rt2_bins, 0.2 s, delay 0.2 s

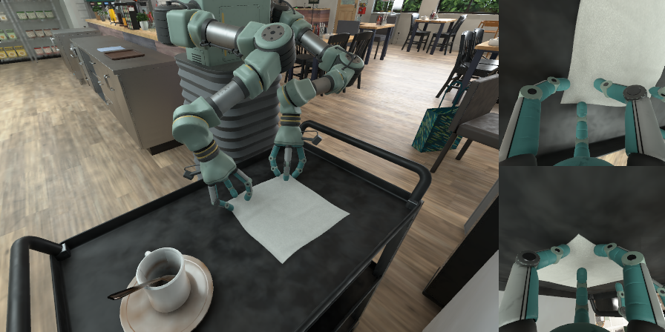R 449 -288 827, 30 28 -91, -25 95 20, 43, tips 0 -30 146, 25 15 146, -25 15 146. L 456 -102 827, 27 -30 -91, 62 -67 40, 43, tips 0 29 147, 25 -15 146, -25 -15 146. Camera 862 -554 1279, -65 49 -57, 62 79 -2

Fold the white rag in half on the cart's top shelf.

0 128 128 128 128 128 128 179 128 129 128 127 127 128 129 127 128 128 128 128 128 128 128 180 128 126 128 127 129 128 129 129 128
